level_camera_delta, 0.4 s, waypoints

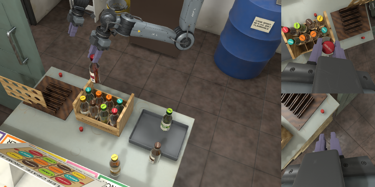R -330 1009 1167, -34 92 -21, -52 0 85, 15. L -170 908 882, -36 88 -30, -63 0 77, 29. Base. Camera 2134, 5 80 60, 100 -6 0

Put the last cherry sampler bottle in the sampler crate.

R500500500500500500500 L485640507500503500489 B500500500
